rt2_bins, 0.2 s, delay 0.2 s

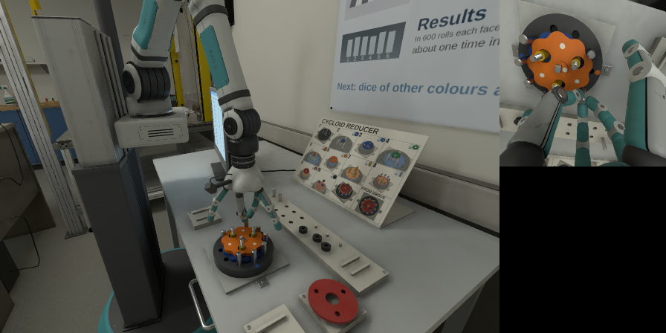R 287 -326 86, 0 0 -100, 50 87 0, 7, tips 0 -10 146, 90 -29 144, 7 9 147, -7 10 146, -92 -30 144. Base. Camera 162 -835 436, 25 90 -37, 96 -28 -3

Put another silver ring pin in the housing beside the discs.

0 127 128 126 128 128 128 255 128 128 128 128 128 128 128 128 128 128 128 128 128 128 128 128 128 128
